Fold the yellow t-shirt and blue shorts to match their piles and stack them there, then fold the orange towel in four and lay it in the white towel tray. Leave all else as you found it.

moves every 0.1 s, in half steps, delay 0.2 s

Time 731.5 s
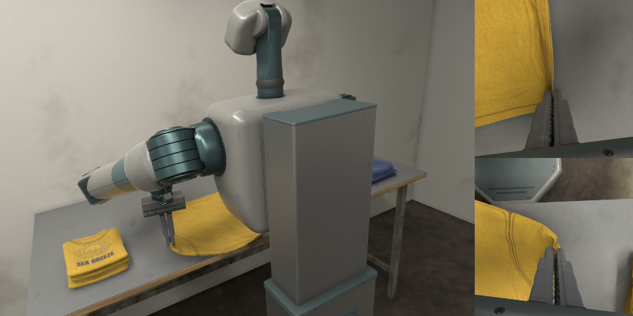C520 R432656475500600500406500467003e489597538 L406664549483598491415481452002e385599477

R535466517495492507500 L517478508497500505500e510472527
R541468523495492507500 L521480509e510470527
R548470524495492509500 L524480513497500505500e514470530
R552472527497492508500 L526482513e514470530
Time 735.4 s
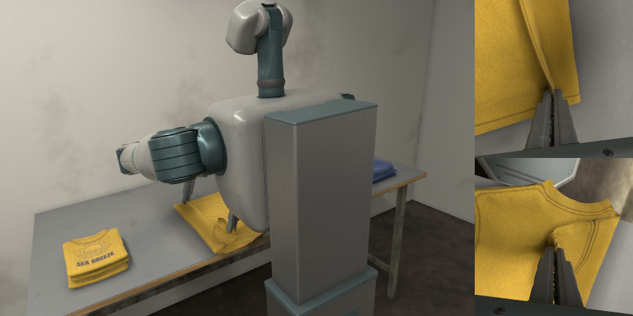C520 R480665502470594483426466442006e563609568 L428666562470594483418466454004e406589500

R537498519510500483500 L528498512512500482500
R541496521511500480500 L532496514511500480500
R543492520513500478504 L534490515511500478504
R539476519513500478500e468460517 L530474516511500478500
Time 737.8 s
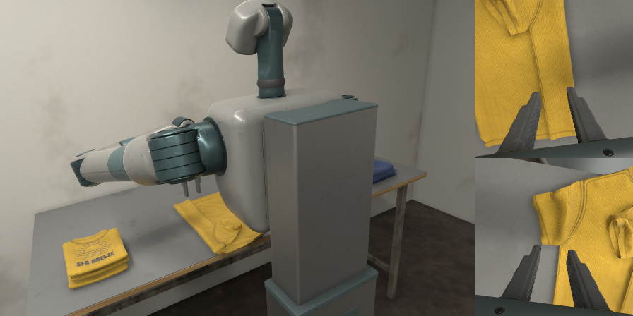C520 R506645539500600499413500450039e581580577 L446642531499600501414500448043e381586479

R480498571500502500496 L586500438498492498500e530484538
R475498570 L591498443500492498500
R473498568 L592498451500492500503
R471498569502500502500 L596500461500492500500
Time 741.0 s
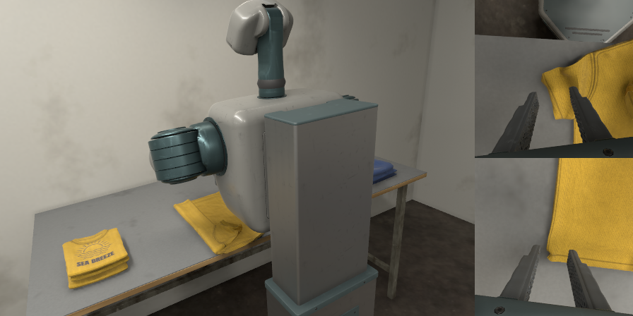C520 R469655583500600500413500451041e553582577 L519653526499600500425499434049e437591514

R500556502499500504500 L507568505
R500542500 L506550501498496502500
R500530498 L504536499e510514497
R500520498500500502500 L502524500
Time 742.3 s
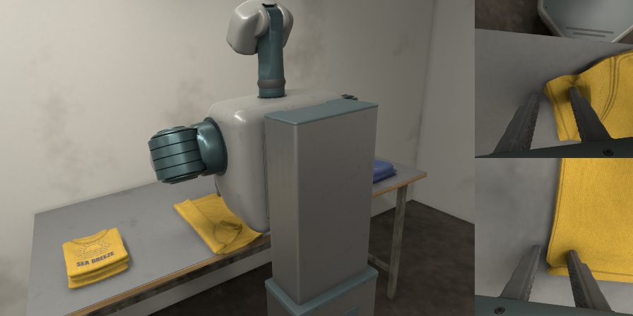C520 R469669584497600498413496451038e555590575 L521669528497600497427496431041e440599512

R495500495500500500495 L495500495500500500494
R493500493 L495500493
R493500493500500500494 L495500493502500500494
R493500493 L493502491
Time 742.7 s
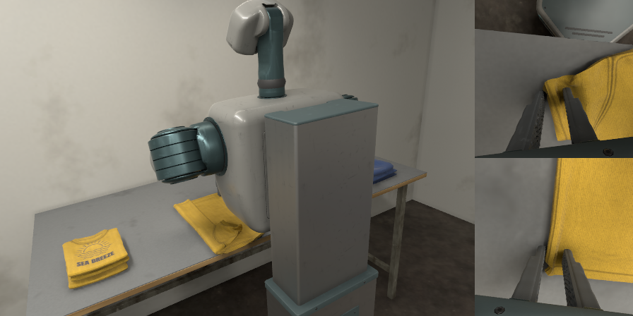C520 R468669584496600498413496451026e554590575 L520669527497600497427496431028e440599511

R493500495500500500495 L493502491500500500494
R493500493 L493502491
R493500493500500500495 L495502493500500500495
R493500493 L493502491
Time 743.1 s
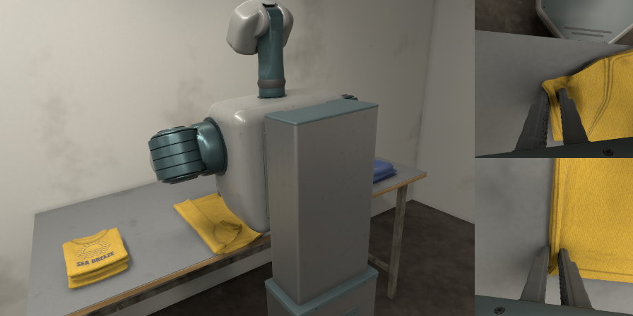C520 R467669583496600498413496451015e554590575 L519669526497600497427496431016e438599511

R493500493500500500497 L493502493500500500496
R491500493 L493502491
R491500493 L493502491
R491500493 L493502491500500500500
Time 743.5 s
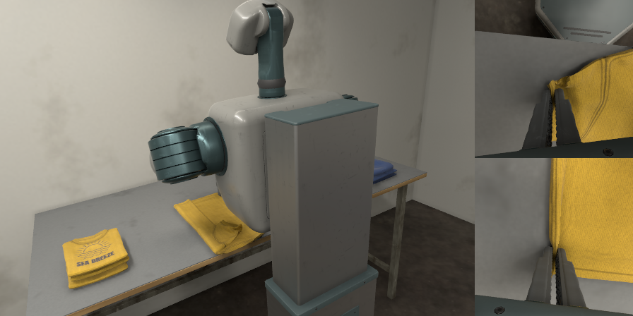C520 R467669583496600498413496451006e553590575 L519669525497600497427496431006e438599511

R491500491 L493502491
R493500493500500500495e490496499 L493502493
L495500495
R502490498 L502484500
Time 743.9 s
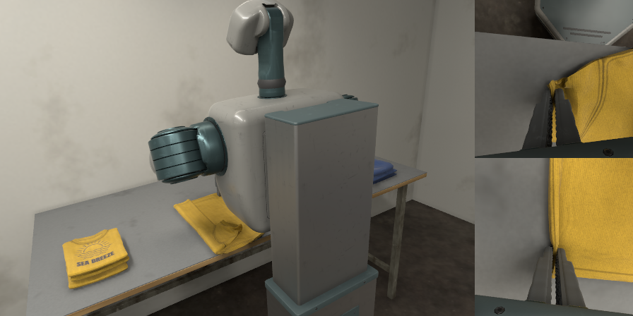C520 R466669582496600498413496451003e552590575 L518669525497600498427497431006e437599511

R508480501 L510468503
R513472504 L517452508500500500495
R515470506 L519450507
R510478503 L515464506
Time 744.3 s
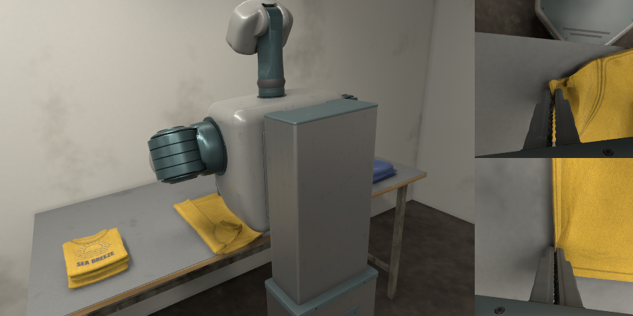C520 R466667583496600498413496451003e553588575 L519665525497600497427496431003e438597512

hold
R500494498 L502492498
hold
hold
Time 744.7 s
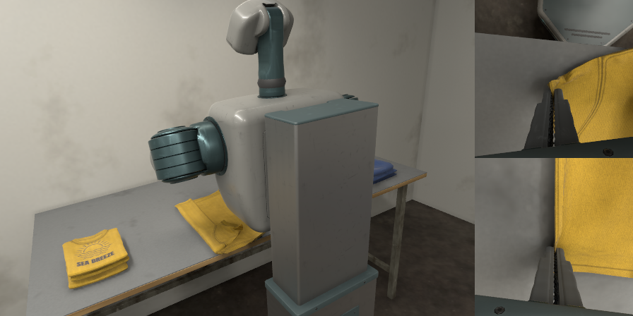C520 R468664583496600498413496451003e554587576 L521661526497600497428496431003e440595513

hold
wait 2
R500494498502500498500 L498490498502502500500
R498490498501500496500 L497482496504504497500
R497488496503500494500 L495474497503504495500
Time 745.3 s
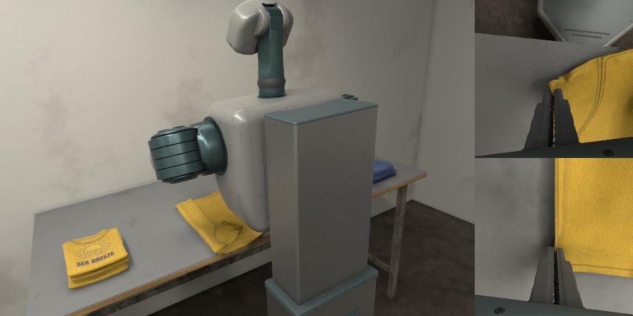C520 R468664583497600498413496451003e554587576 L521660526497600497427496431003e440594513

R495486497503500494500 L493470495503506495500
R495486495505500493500 L489466491503506495500
R493484495 L484466488503508495500
R491484493505498493500 L478464485503508494500
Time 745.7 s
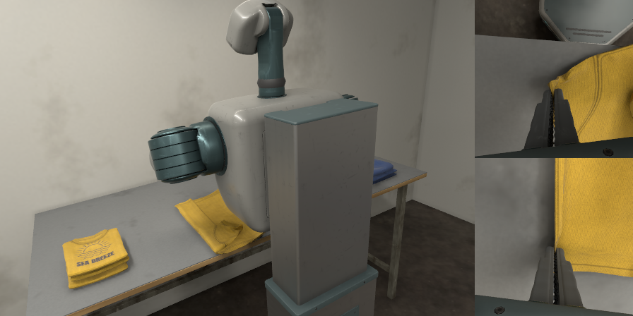C520 R467662583500600500413500451003e551586576 L520656526499600500425499434003e437592513

R489484491505500493500 L471464482503508494500
R484484490505500491500 L467464478505508491500
R482484488505500491500 L460466475505508491500e437482484
R480484487505500491500 L454468472505510491500
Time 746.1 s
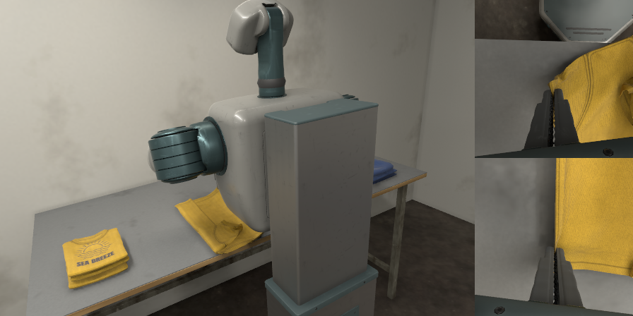C520 R466660582504600502413504451003e548584576 L516650523503600502422504437003e430590512

R478486487505500491500 L445470467505510493500
R476488485505500491500 L439476464505510493500
R475492483505500491500 L434480461505510493500
R473494481505500491500 L430486459505510491500
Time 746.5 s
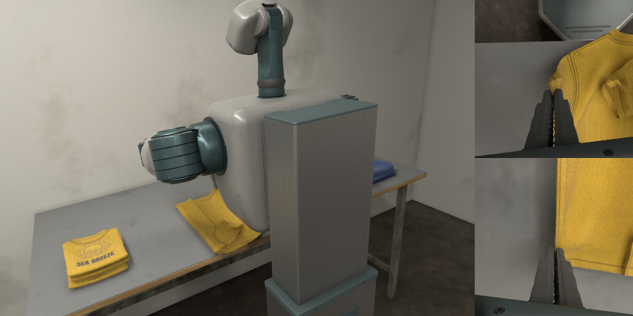C520 R462658580509600505413510451003e541582575 L507645519508600505419510442003e418588508

R471496482505500491500 L428492458505510491500
R469498480505500491500 L428500458505510493500
R469500480505500491500 L429506457505510493500
R471502482507500491500 L430512459505510493500
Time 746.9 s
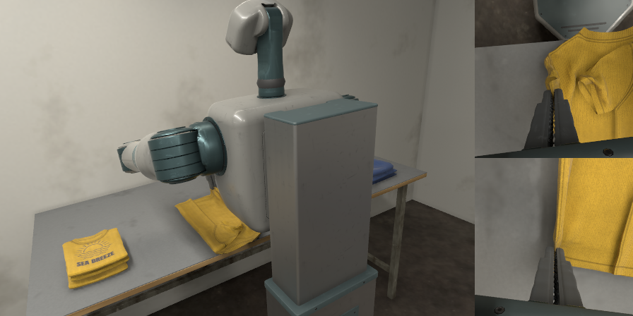C520 R457658578514599507414516452003e533582572 L495644512514599508417516447003e403588499

R473504483507500491500e447498479 L432518459505510493500
R475506483507500491500e449496479 L434522463505510493500
R476508485505500493500 L439526464507510493500
R478512487505500493500 L447530467507510493500
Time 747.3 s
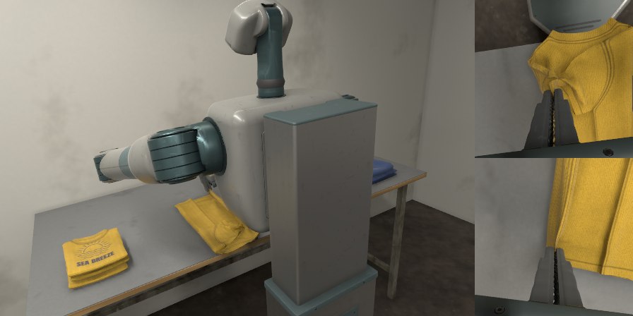C520 R453658575519598511415522452003e524581569 L484647505518598510415521452003e389591486

R480514489505500493500 L451534470507508493500
R484514490505500491500 L460536475505508493500
R486512490505498493500 L467536478505508495500
R491512493505498493500 L473536483505508495500
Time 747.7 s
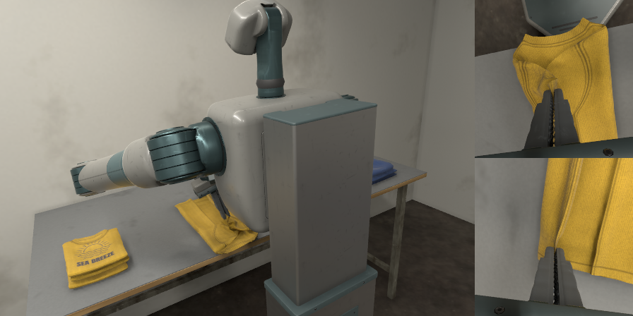C520 R449661573523596513416527453003e517582566 L475652501523596513413526458003e378595471

R495514493503500494500 L480534487507508495500
R497514496503500494500 L484534490507506495500
R497512496503500495500 L489532491505506495500
R497510496503500495500 L493528495505506495500
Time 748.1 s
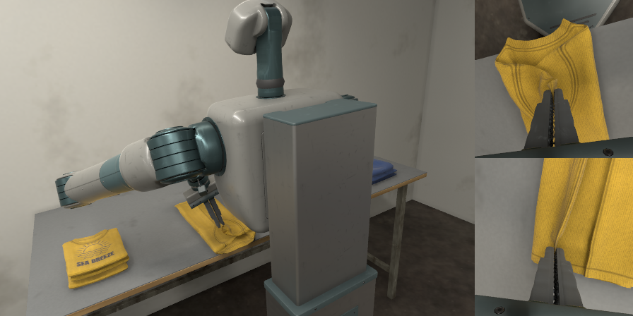C520 R447663572527595515417531453003e513583563 L471658498527595515412531463003e373598460

R500508498503500495500 L498524498
L500516498
L502508500502502500500
R504500499
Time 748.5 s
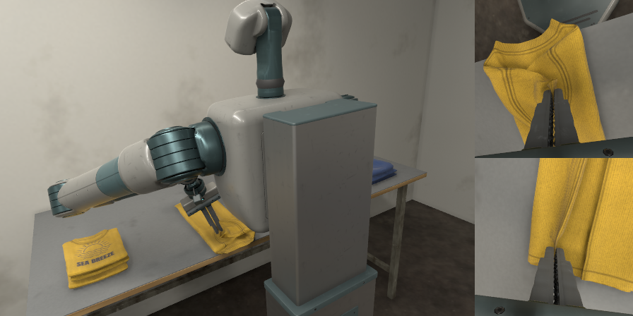C520 R447665572530594517418534454003e510584561 L469663498529594517412533466003e372601455

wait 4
L504498497
R504496501 L506498499e499492506
R506496501
L506498501
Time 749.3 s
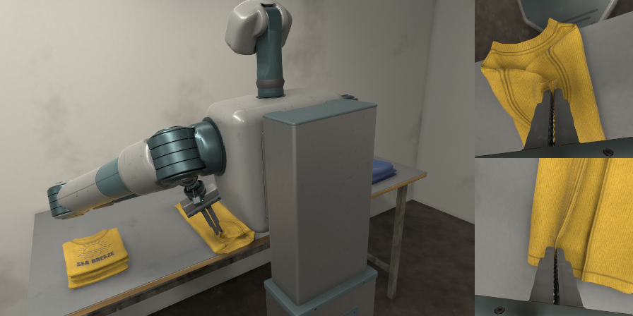C520 R447665572530594517418534454003e510584561 L470663498529594517412533466003e372601455

R504498499
hold
hold
R504498499 L496498503
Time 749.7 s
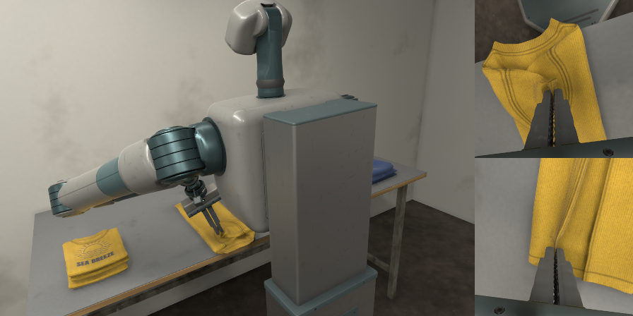C520 R447665572530594517418534454003e510584561 L470663498529594517412533466003e372600456

R508498503 L491498505
R511498505 L487496508
R511498505 L485496508
R510498503 L485496510
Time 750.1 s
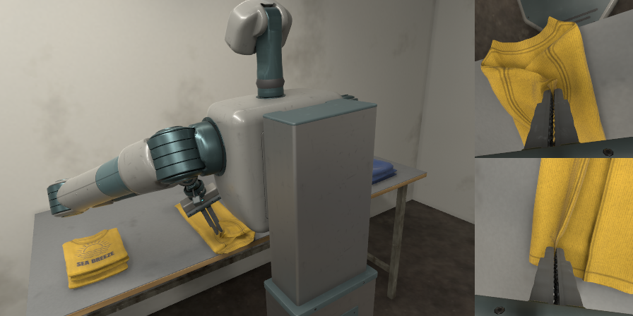C520 R448665572530594517418534454003e511584561 L469663498529594517412533466003e371599455

R510498503 L487498510
R508498503
L496498503
L500498500
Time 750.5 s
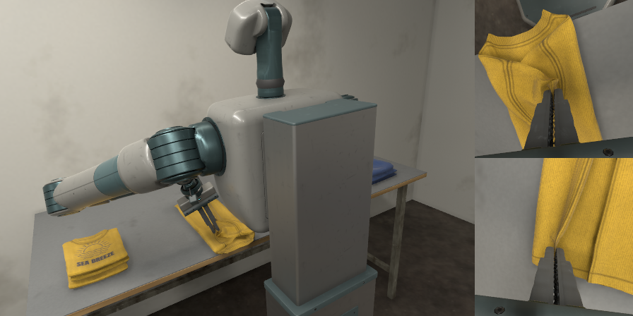C520 R449665573530594517418534454003e512584562 L466663500529594517412533466003e370598453

R504498499
hold
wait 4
R495498495497500505515 L495498495497500505514
R489496491493500511519 L489496491493500511519
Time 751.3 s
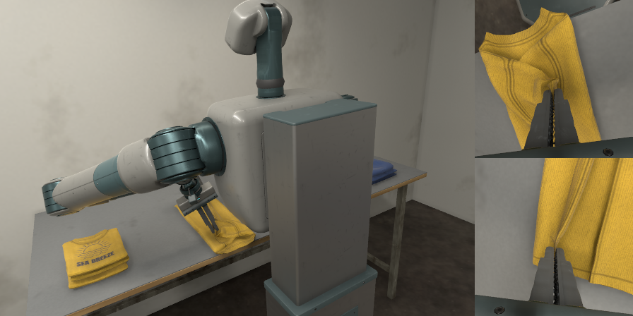C520 R449665573530594517418534454003e513584562 L466663500529594517412533466003e370598453

R482496488490500516500 L480496487492500515500
R478496485489500520500 L478498485491500519500
R475496483489500522500 L473496481489500520500
R473492483489500522504 L471492482489500522504
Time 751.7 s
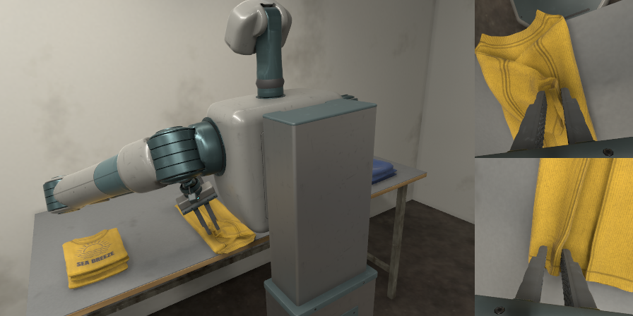C520 R447665572524596513416528453022e515585564 L463663499524596514410527465022e370596456

R476476485489500522500e520494513 L473476483487500522500
R480458487489500520506 L478460487487500522506
R486438490489500520500 L486440490489500520500
R495428497490500517500 L489430495490500517500
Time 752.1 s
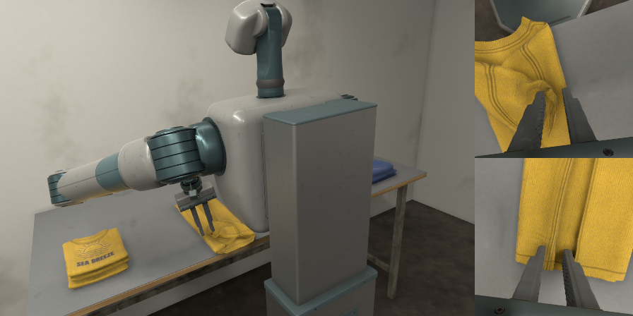C520 R442663569513599507414514451032e519584566 L458661496512599507408514464033e372591463

R506440501494494513500 L482440500494506513500
R517460508495488507503 L470458504495512509500
R522476511496482503500 L458472506499516504500
R524482513498480500500 L453476509498518502503
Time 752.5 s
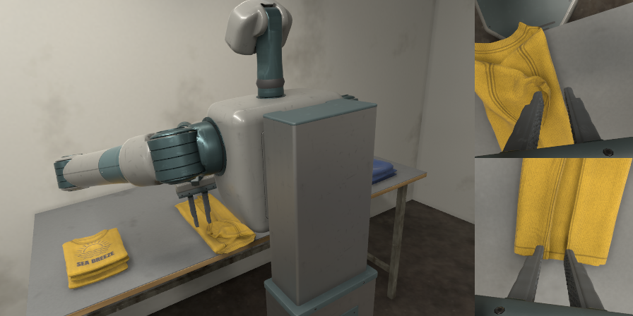C520 R441653569503600502414504449035e525581570 L455651495503600502406504465032e373583468

R526484515500478502500 L449476511500520502500
R528486514500478502500 L447478513498522502500
R530486516498476502500 L448478515498522502500e475464463
R530486516498476500504 L446478520498524502503e477466465
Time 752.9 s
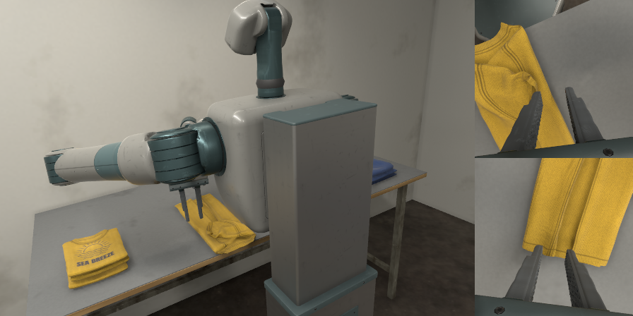C520 R445650571502600502420503439035e530579572 L447647497502600501403502475035e368577462

R528488516498474500500 L447480524500526502500e481468468
R526488515498472502504 L449482527501528504500
R524490513498470502500 L454488533501528504500
R524492511498468502500 L459492540500530502500
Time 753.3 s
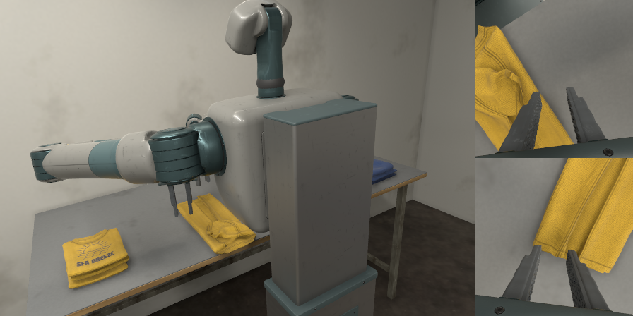C520 R450648574501600501430501428040e535578574 L438643501501600500401501490038e365572457

R520496511498468500500 L464496545500532502500
R518498512500466500500 L466498547500534502505
R516498510500466500500 L468498549500534502500
R516498510500466500505e511490505 L469500551500534500500
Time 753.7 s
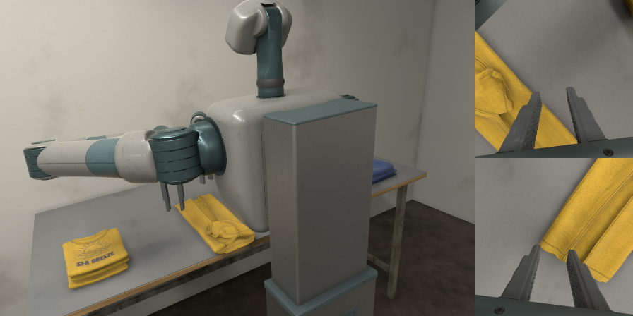C520 R453647577500600500445500417040e538577575 L431642507500600500400500508038e364570456

R514498510500466500500 L469500551500534500500
R514500510500464500497 L467502551502534500500
R512500511500464500500 L467502551502534502500
R510500511500464500500 L467504551502534502500
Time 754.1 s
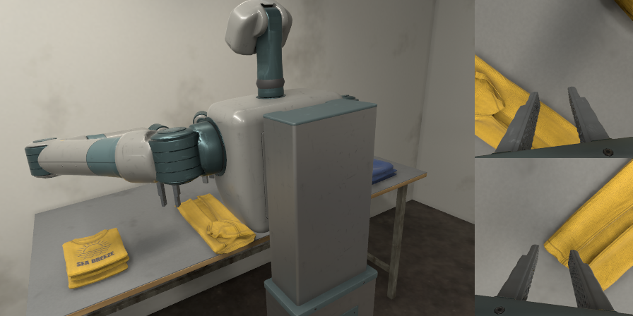C520 R455647579500600500463500407045e540576576 L425643516500600499404500527043e365569457

R507500509500466500500 L469504551500534502500e509490521
R507502507500466500500 L469504551500534502500e509490521
R507502505500464500500 L471502550502534500500e511494523
R507502505500464500500 L470504549502534500500
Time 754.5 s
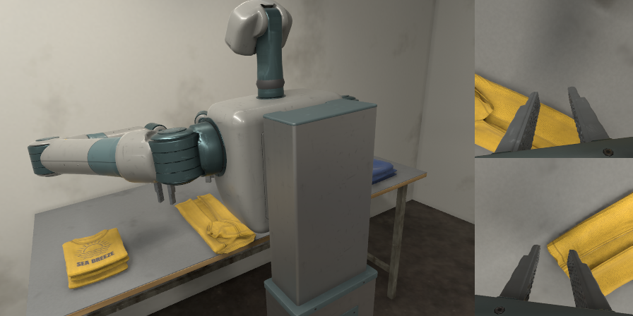C520 R456648580500600500483500402042e541576576 L419644525500600499411500546043e366568460

R505502503500466500505 L472506546502534500500
R502502502500466500500 L476508548500532502500
R500504500500466502497 L487510552500530502500
R500506498500466502500 L496512557500528502500
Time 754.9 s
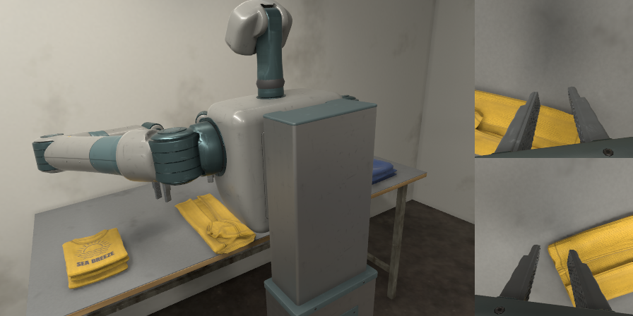C520 R457649582500600500503500400047e542576576 L414645533500600500422500563043e367568463

R500506498500468500500 L506516560502526500500
R497508496500470500500 L514518559502524500500
R495508495500470500500 L522518558502522502500
R495510495500472500500 L524518555502522502500
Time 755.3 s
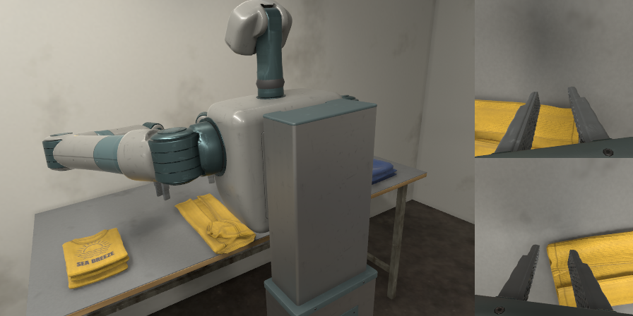C520 R456650582500600500522500403044e541576576 L413647543500600499434500575043e372570471

R495510495502474500500 L525516553502520502500
R495512493502474500500 L527516551500518500500
R493510493500476502500 L527516547500518500500
R493510493500478502500 L524516543502516500500
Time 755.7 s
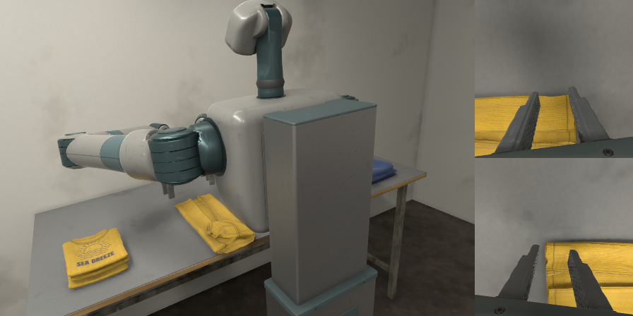C520 R455652581500600500538500408044e540577575 L416651553500600500443500582043e378572479

R495506495500484500500 L516510528
R497502496500492500500 L510504515
hold
hold
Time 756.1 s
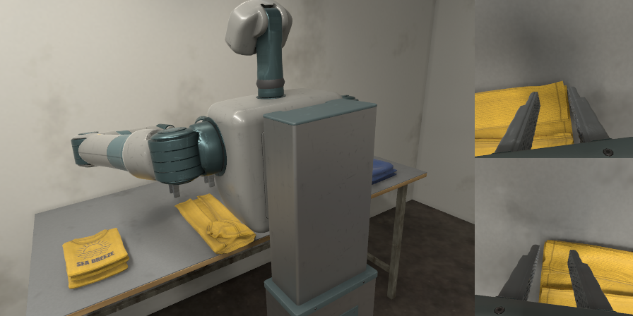C520 R454654580500600500549500413044e539578575 L420653559500600500450500587043e382574484

hold
hold
R496528501496500499500e481512493 L501528506496500499500
R492554501493500495500 L501556510492500497500
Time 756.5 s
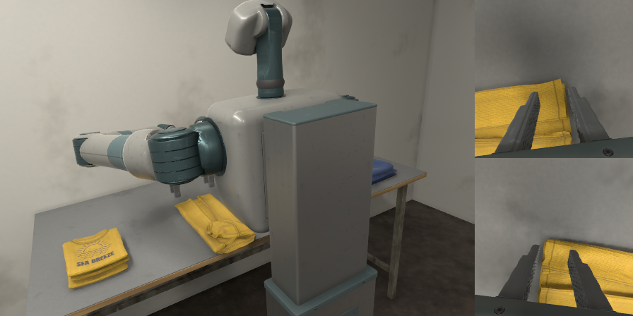C520 R454654580500600500549500413044e539578575 L420653560500600500451500587043e382574484

R488568500491500495500 L502572514491500495500
R488562500493500495500 L500566512492500497500
R492546499495500497500 L499548508495500497500e525526519
R495532497496500499500 L501532504496500499500
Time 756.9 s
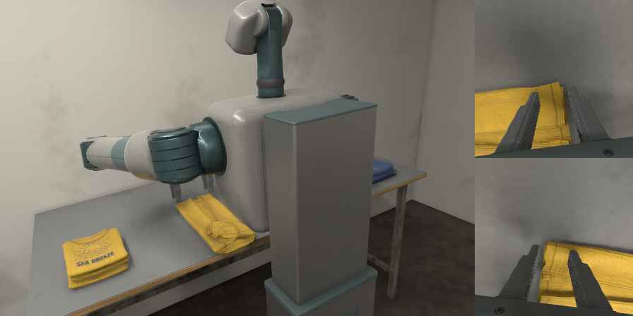C520 R452663581503600495549494413044e534583573 L420664562502600495451505587043e386580487

R500522498 L500520502
R498516498 L502514502
R500510500500500500500
R500504498 L500504500500500500500
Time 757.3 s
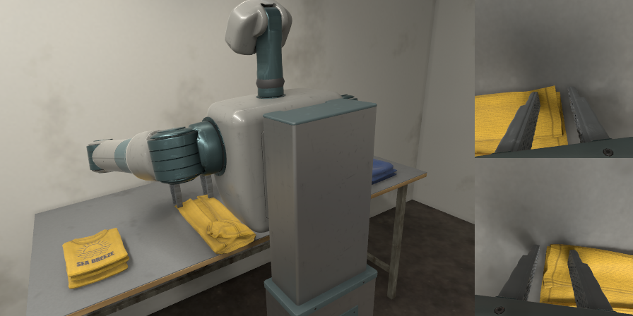C520 R451668580504600493549492413044e532586571 L420668563503600493451507587043e389582489

hold
hold
hold
R501500496500500500495 L501498496500500500495
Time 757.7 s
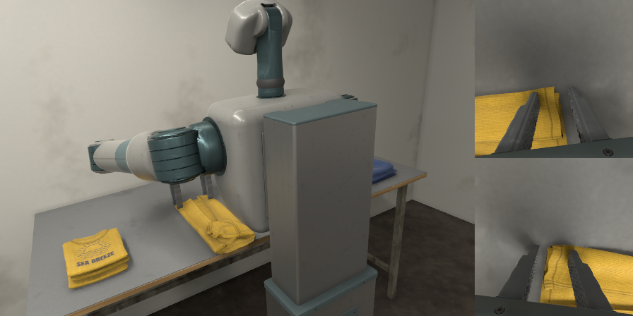C520 R451669580504600493549492413044e532586571 L420669563503600493451508587044e389582489

R503500494498500498489 L503498494498500498489
R505500493 L505498491
R505500493498500498495 L505498493498500498495
R507500491496500499500 L505498491498500498500
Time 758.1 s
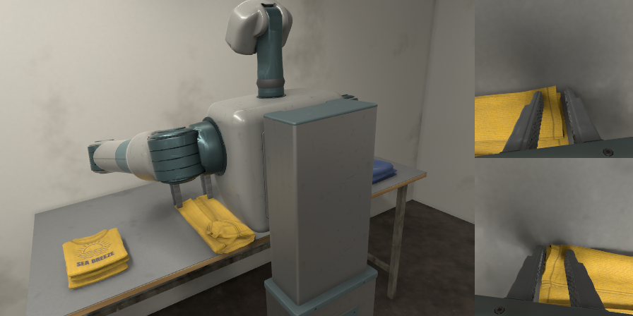C520 R451669580504600492549491413033e532586571 L420669562504600492451509587032e389582489

R507500491496500499493 L505498491498500498493
R507498491 L505498491496500499500
R505498491498500498494 L505498491496500499495
R505498491498500498500 L507498491
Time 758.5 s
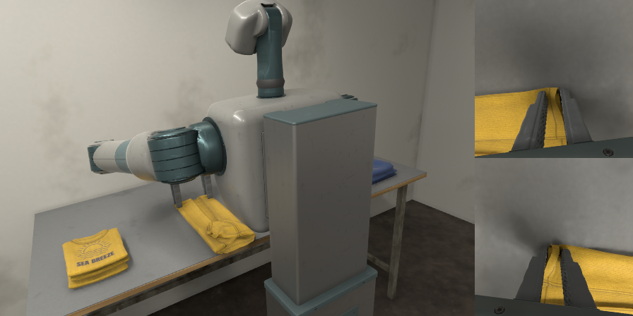C520 R452669579505599490549489414021e532586571 L421669561505599491451511586020e389582489

R507500491498500498494 L507498489498500498494
R507500491496500499500 L505498489498500498500
R507500491496500499496 L505500489496500499497
R507500491495500497500 L505498491496500499500
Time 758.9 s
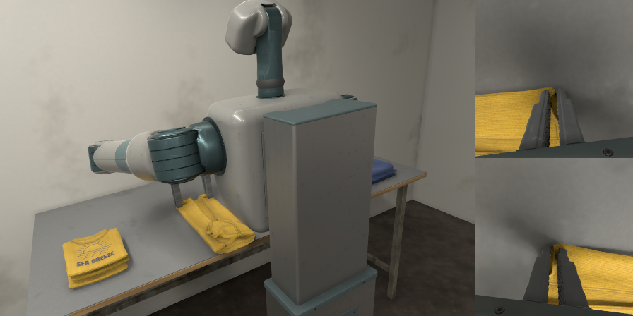C520 R453669578506599489549487414011e532587571 L421669560506599489451513586010e389582489

R507500491 L505500493496500499500
R507502491497500496500 L505500493
L505500493498500498500
R503500495498500498500 L503498495498500498500
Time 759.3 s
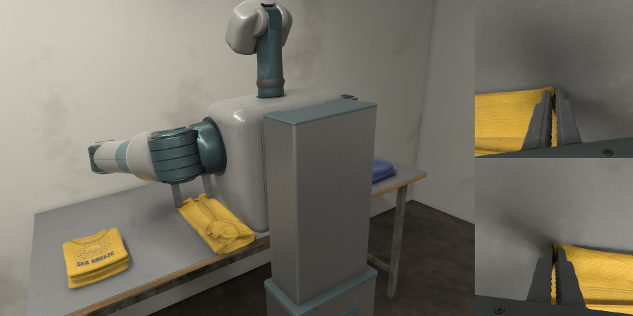C520 R453668576507599487549485414006e531587571 L422669559507599487451515586007e389583489

R504498497 L503496495
R504488497500500500500 L503486495
R505476495 L503474494
R507464493502500502500 L503462494502500502500
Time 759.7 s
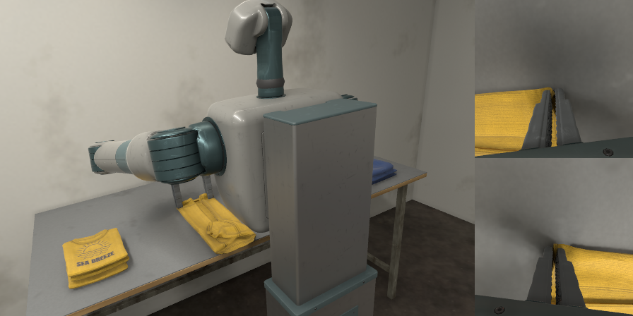C520 R454668576508599486549484414006e531587571 L422668558508599486451516586007e389583489

R507458493502500502500 L505458491
R505458493502500502500 L505458491504500501500
R505460493502500502500e503476508 L503460492
R503470495 L501472494
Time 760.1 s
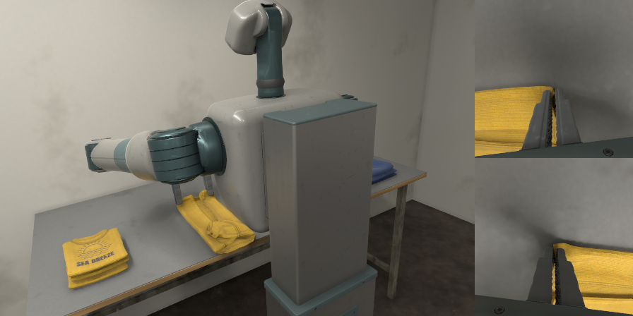C520 R454662575507599487549485414005e534584572 L423662557507599487451515586006e387579488

L501484496
hold
hold
hold
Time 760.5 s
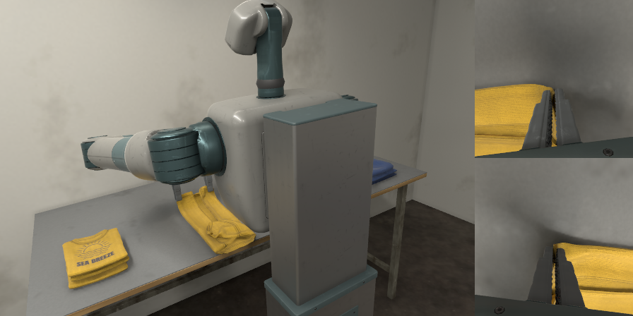C520 R455659575506599487549486414005e535581573 L423659557507599488451514586006e386578487

hold
L502498498500500502500
L500498498
R500498498
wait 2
